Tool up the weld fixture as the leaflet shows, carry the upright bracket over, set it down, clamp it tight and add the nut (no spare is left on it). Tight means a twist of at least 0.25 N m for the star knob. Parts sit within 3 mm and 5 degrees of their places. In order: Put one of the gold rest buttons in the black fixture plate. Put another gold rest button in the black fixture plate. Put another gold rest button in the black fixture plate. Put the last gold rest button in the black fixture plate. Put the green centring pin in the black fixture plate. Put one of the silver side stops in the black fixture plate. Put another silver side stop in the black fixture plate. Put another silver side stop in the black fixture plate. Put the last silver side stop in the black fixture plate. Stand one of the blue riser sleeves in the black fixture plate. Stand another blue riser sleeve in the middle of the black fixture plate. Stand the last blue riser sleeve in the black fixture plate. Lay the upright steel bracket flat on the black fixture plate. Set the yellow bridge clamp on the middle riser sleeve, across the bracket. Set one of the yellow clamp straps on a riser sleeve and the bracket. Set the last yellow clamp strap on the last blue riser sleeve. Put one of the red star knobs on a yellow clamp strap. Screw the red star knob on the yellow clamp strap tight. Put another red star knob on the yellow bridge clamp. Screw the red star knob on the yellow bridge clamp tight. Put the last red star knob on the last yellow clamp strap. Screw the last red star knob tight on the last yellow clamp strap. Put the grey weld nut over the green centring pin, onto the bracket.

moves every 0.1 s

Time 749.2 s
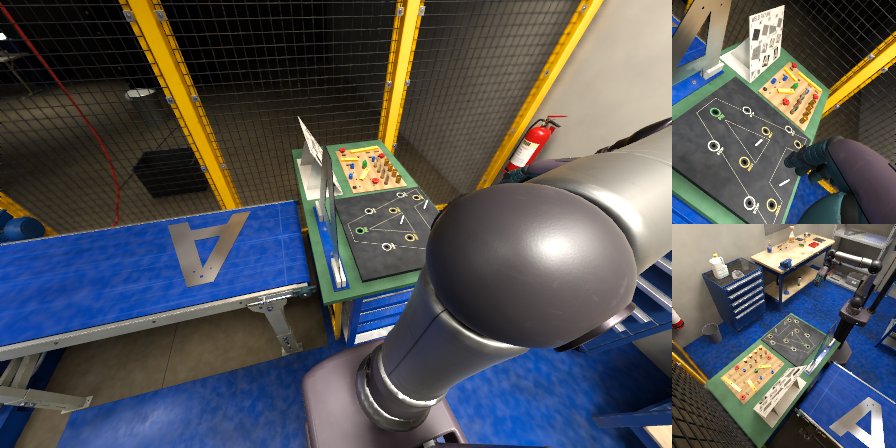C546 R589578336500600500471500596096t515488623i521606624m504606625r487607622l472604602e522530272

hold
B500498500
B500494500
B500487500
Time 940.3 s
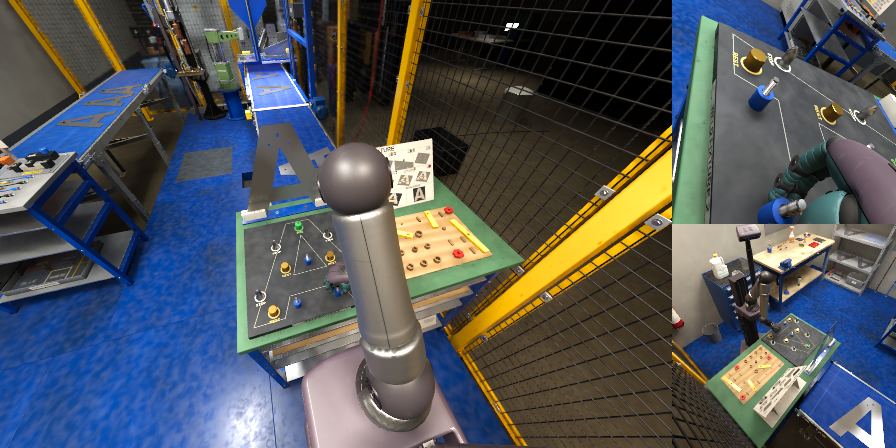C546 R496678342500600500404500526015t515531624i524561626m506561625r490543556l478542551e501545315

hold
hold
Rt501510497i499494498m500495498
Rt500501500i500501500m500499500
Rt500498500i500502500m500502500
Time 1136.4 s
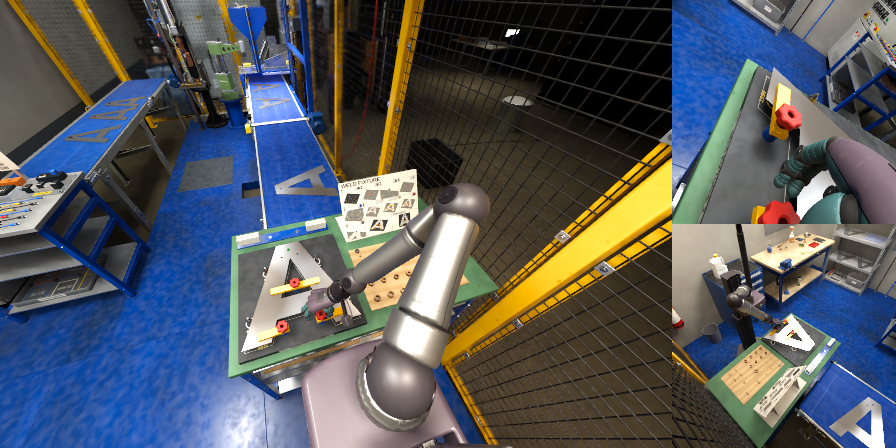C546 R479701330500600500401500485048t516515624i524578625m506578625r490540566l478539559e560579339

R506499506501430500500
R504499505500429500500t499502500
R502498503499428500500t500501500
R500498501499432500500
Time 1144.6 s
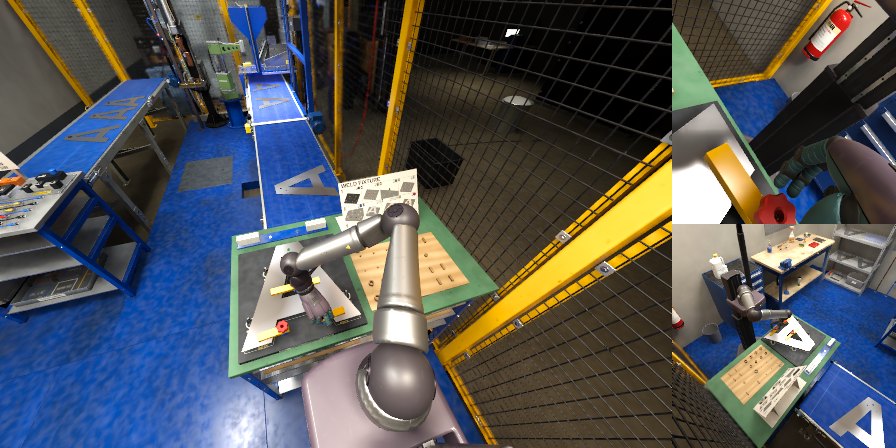C546 R481701331498600500575501434048t515515624i524578625m506578625r490540566l478539560e538608356

R500500500501426498500
R500500500501426499500e452485500
R500499499501426499500
R500499499501426500500e470481496
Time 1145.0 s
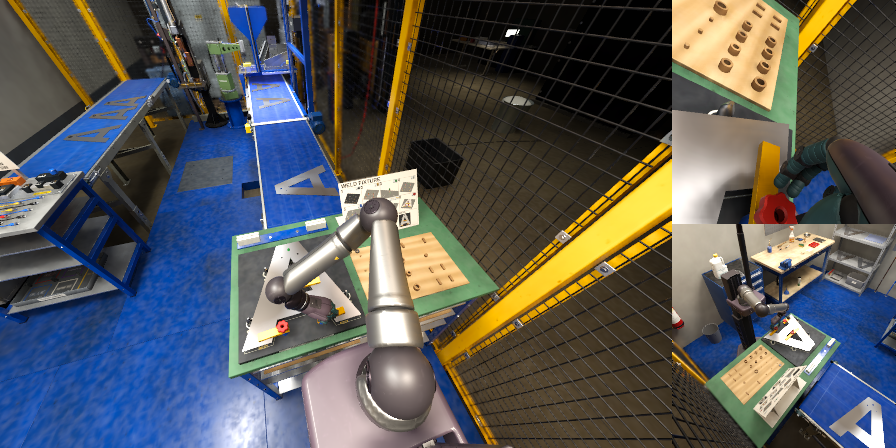C546 R481701332499600499599501511048t515515624i524578625m506578625r490540566l478539560e523604357

R500499499501426500500
R500499499501426500500e486476494
R500499499501426500500
R501498499501426500500
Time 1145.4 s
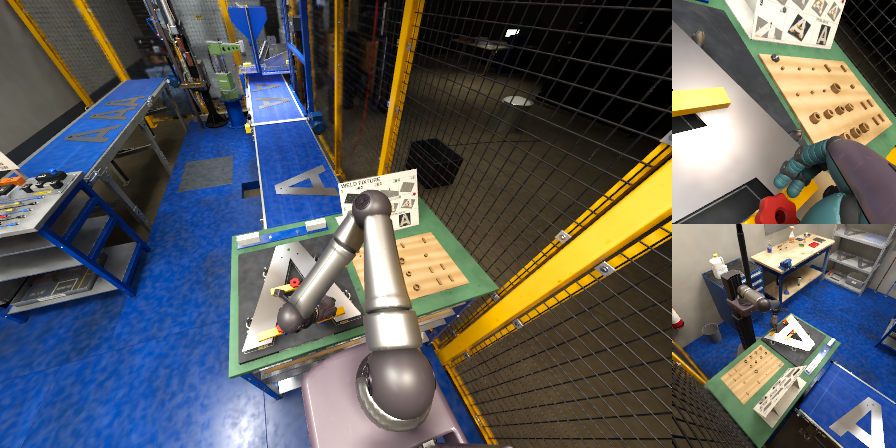C546 R481701332500600500558500581048t515515624i524578625m506578625r490540566l478539560e517596355

R501499498501426500500e512466490
R501499497501427500500
R501499497501427500500e534462485
R501498497500426500500
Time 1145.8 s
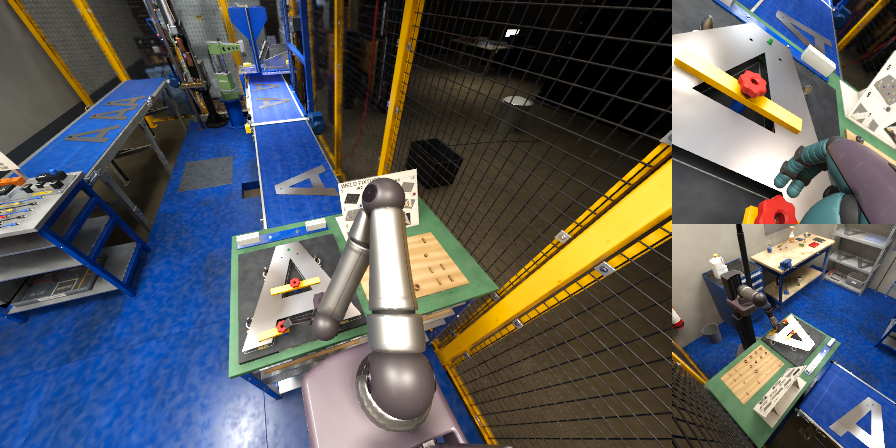C546 R480701332500600500490499599048t515515624i524578625m506578625r490540566l478539560e522584351

R501498497500426500500e553459475
R502498496500426500500t500501500
R504499497500426500500e565478474
R506500497500428500500e575496476
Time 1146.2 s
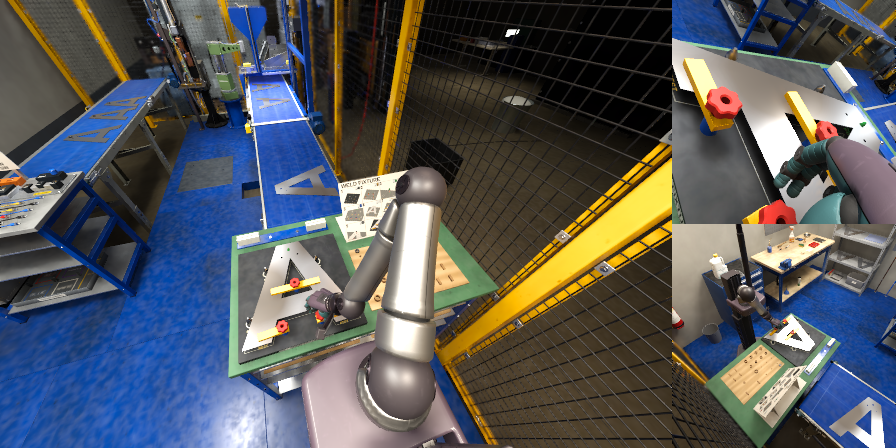C546 R479700331499600500414499551049t516515624i524578625m506578625r490540566l478539560e538573344

R507501499500430499500e586521480
R508502501501432499500t499502500
R507500504501433499500
R506499505501432500500t499502500e552566500
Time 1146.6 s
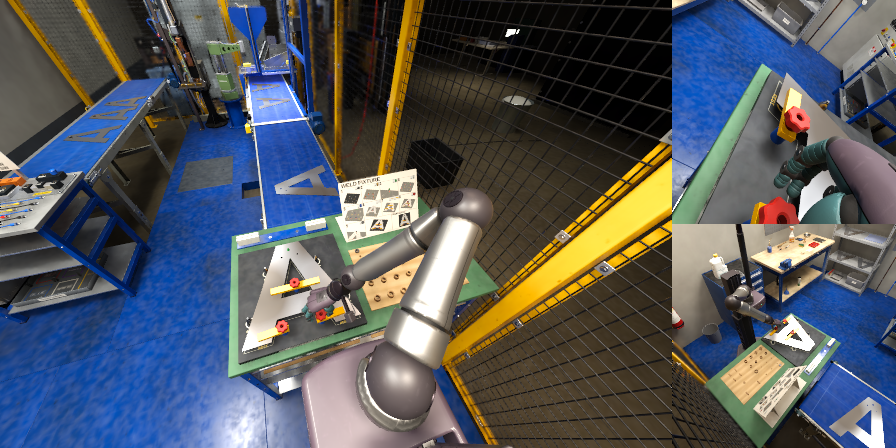C546 R480701331500600500403500475048t515516624i524578625m506578625r490540566l478539560e563582339

R505498504501430500500e522560511
R502498502500428500500
R501498501499427500500t500501500i500499500m500498500
R500499500498441499500t501503500i500498500
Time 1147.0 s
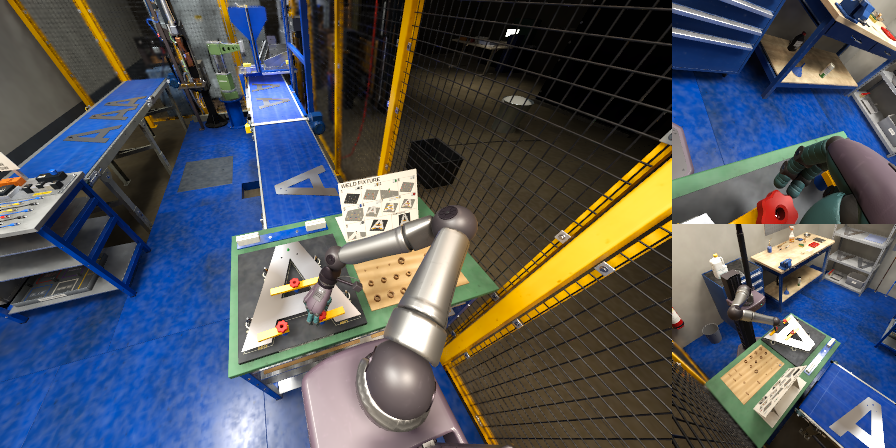C546 R481701332499600502451501413045t515517624i524578625m506577625r490540566l478539560e565599344

R500500500498464499500t501512498i500494499m500494498r500500498l501500498
R500500499499484499500t501505499i500497499m500497499r499500500l501500500
R501500499t500498500i500499500m500500501r500500501
Rt499496501i500501501m500502501l500500501
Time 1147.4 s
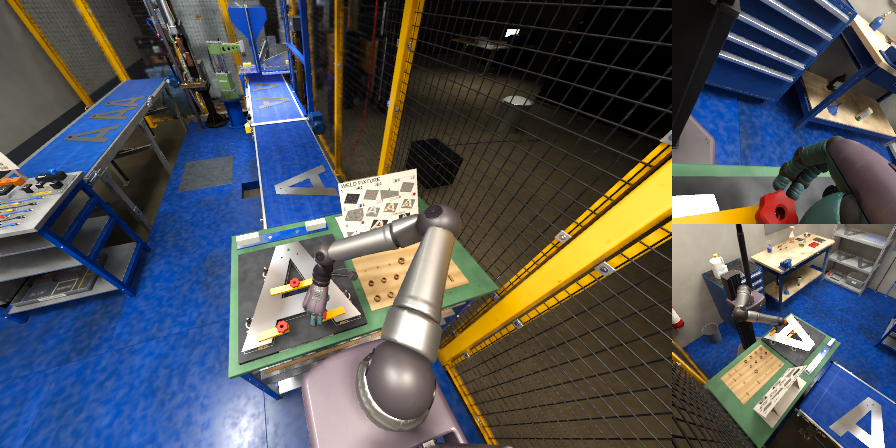C546 R481701332499600501471500404040t515520624i524575625m506575625r490540566l479539559e559602348

Rt499497501m500500501
Ri500495500m500495500
hold
Rt500501500i500494500m500494500
Rt501511498i499495499m500495498r500500499
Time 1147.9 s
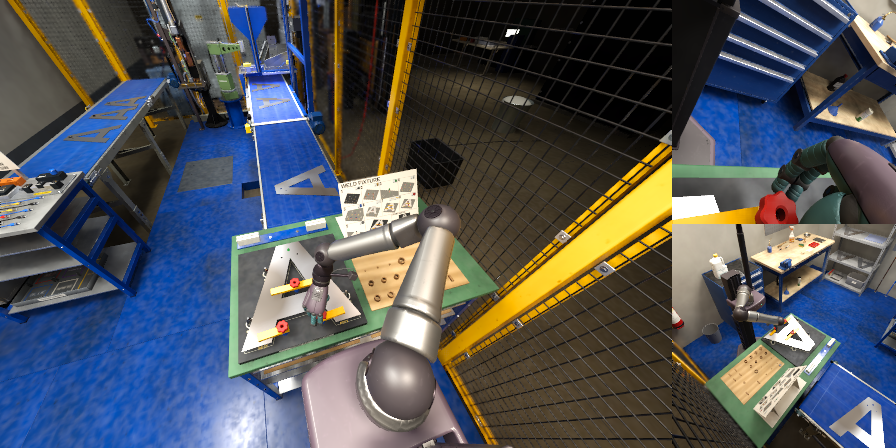C546 R481701331500600500471500404039t515518625i524572626m506572626r490540566l479539560e559602348

Rt502527493i498488497m500488495r500500497l500500498
Rt504539486i498481494m500482492
Rt504539485i498479494m499480492r500500497l501500497
Rt505540484i497478493m499478491r500500497
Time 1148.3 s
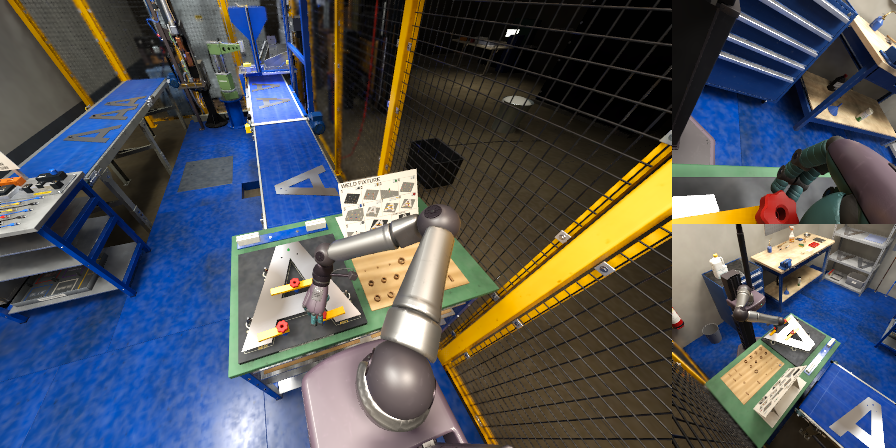C546 R481701332500600500471500404033t515523624i525570625m506571625r490540563l479539557e559602348

Rr500500497l501501497
Rr500500497
Rr500500497l500500498
Rt504538485m500479492l500500498
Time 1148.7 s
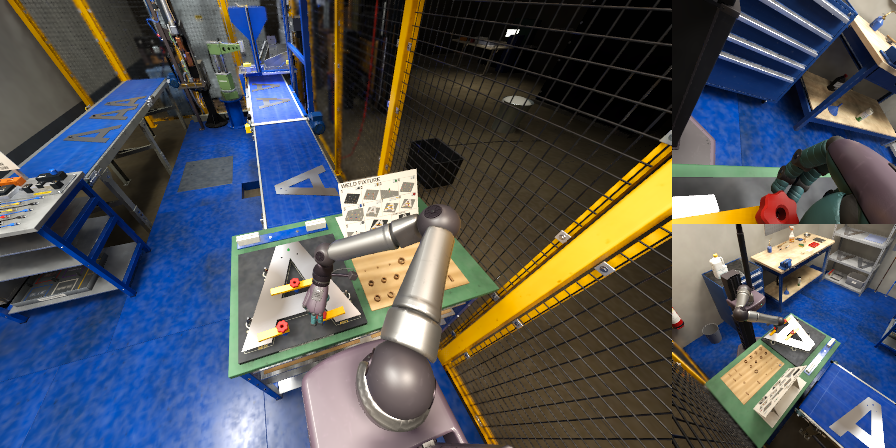C546 R481701332500600500471500404033t515523624i524571625m505571625r491540560l479540554e559602348

R500499499500505500500i497479493m500480492r500501497l500500498
R500499499500525500500t504537486l500501498
R500500499500547500500
R500499499500564500500t504536487i498480494m500481493r499501499l500501499
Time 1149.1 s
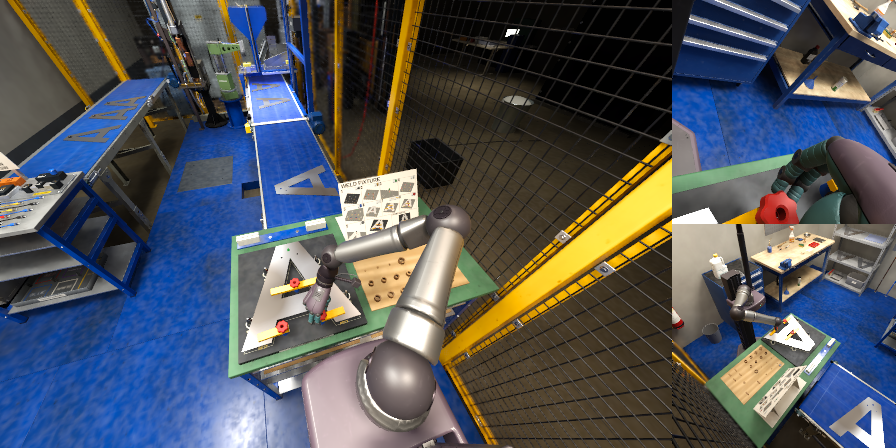C546 R481701331500600501443501418033t515523624i524570625m505570625r491541557l479541552e563600345

R500499500500570501500l500501499
R500499500500571501500r499502499
R500500499500569501500t504535487
R499499498500568501500
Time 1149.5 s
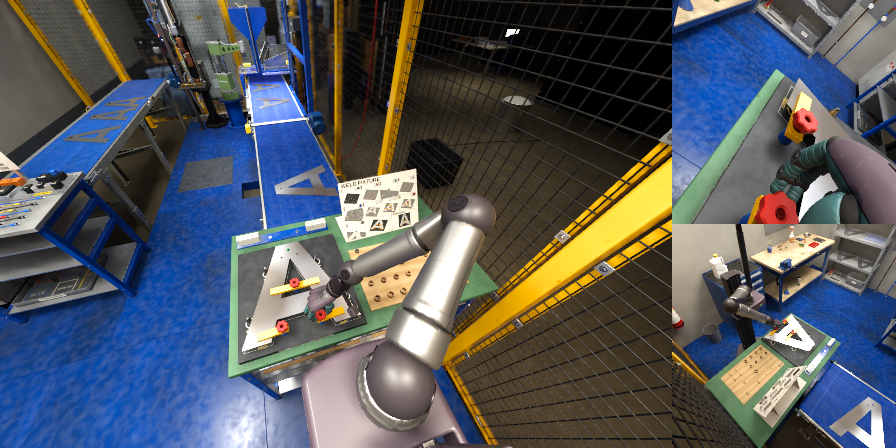C546 R480701332501600500401500483033t515522624i525570625m506570625r490543556l478542551e566586339

R499499499500568501500e427447508
R500498500501569501500t504535488i497483495m500483494
R501499501501571500500
R502499501501572499500t506535489i497487496m500486495
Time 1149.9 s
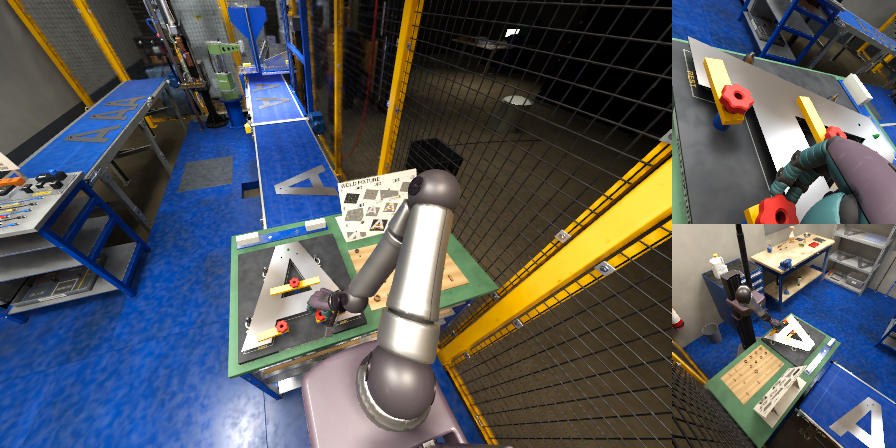C546 R479701332498600498418499558033t512520624i525567625m506569625r490543556l478542551e544573342

R502499501501573498500t507534489e438528527
R503499500501573498500t507533490i498488497m500487495
R503499499501573497500
R502499498500573498500t505532490i498488496m500488495e456544519
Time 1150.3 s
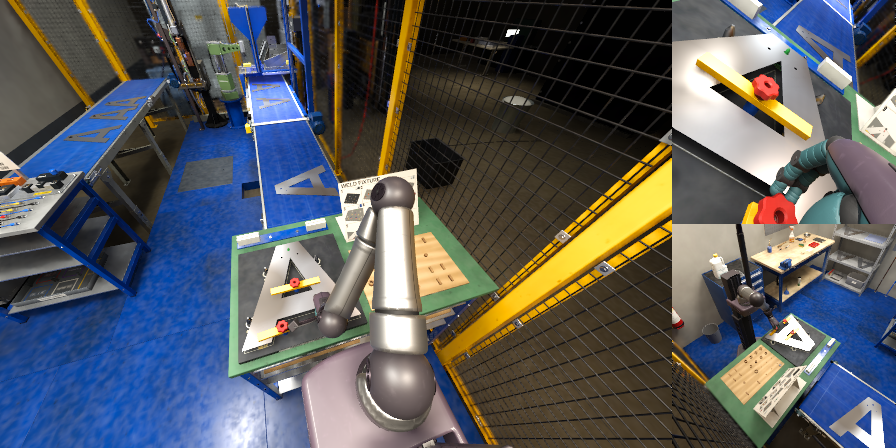C546 R481701332498600500487500599034t515520624i525568625m507569625r490543556l478542551e527583351

R501499498500573498500
R501499498500574499500t504531491e479543513
R501499497500574499500t504534489i498487496m499487495
R500499497499574499500t504536488i498486496m499486494
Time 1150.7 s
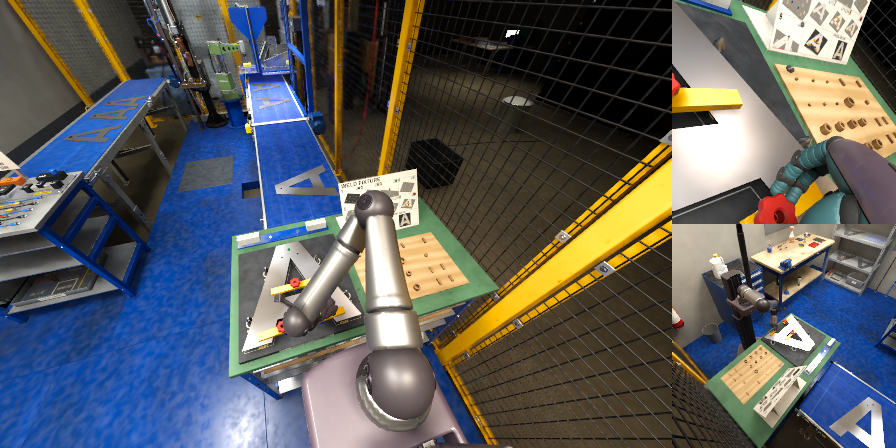C546 R481701332499600501557500582034t515520624i524568625m506569625r490543556l478542551e519596355

R500499498499574499500e508532507
R500499498499574500500
R500499498499574500500t505535488
R500499498499574500500e530524502
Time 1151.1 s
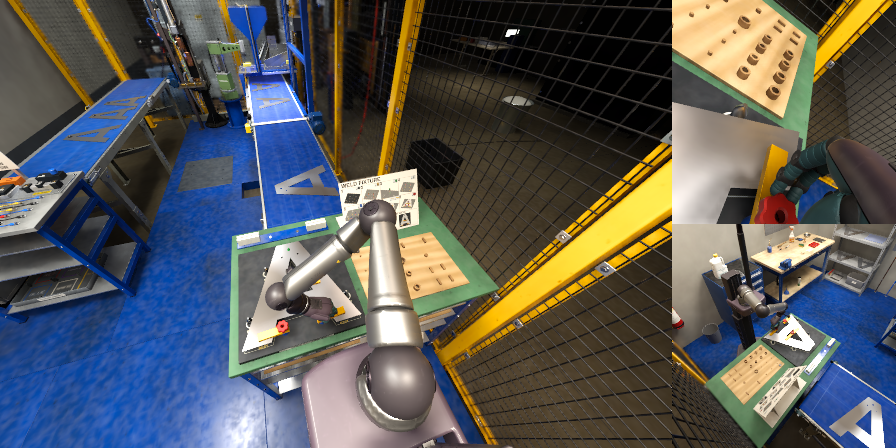C546 R482701332500600501600500504033t514521624i525568625m506569625r490543556l478542551e522605357

R499499498499574501500
R499499499499574501500
R500499499499574501500e553516494
R499499500499575501500
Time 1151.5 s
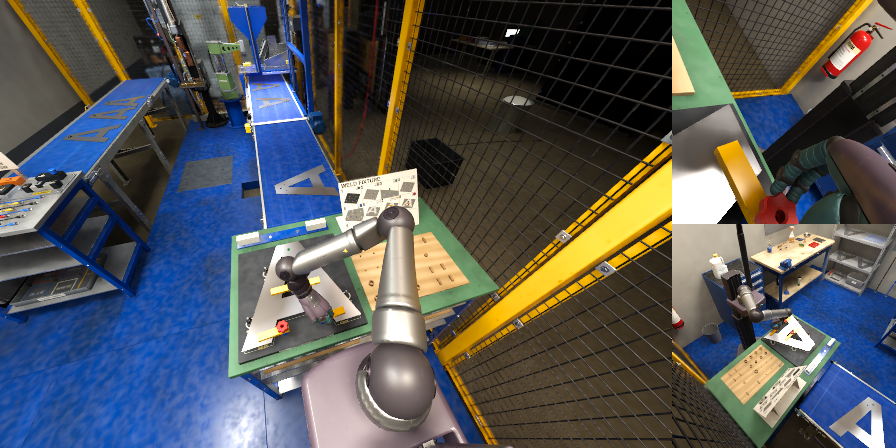C546 R481701331500600501570500429033t514521624i525569625m506569625r490543556l478542551e535611356

R500499500499575501500
R500498500500575501500e568509479
R500498500500575501500
R499498500500575502500
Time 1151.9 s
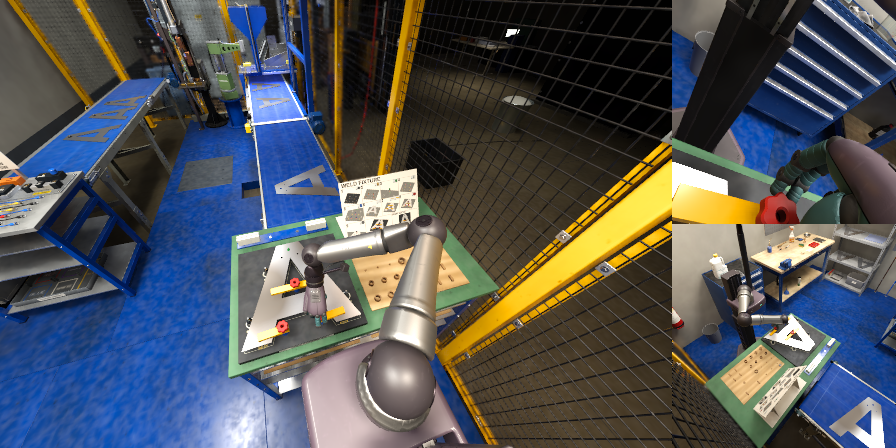C546 R481701331501600501495501400033t513521624i525569625m505570625r490543556l478542551e556614351

R500499500500575502500t507534488i497484495m500484494
R500498501500575502500
R500498501500574502500
R500498501500566502500
